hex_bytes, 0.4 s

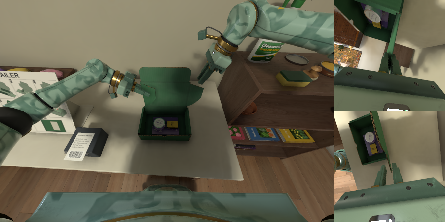R 141 295 374, -35 94 -1, 6 4 100, 18. L -89 371 370, 87 49 -8, 5 8 100, 7. Base. Head 0 54. Camera 1316, 0 81 58, 100 0 0

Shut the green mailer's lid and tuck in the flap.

6688E794282ADFC82AE4D800800800800800800FF1800800800800800
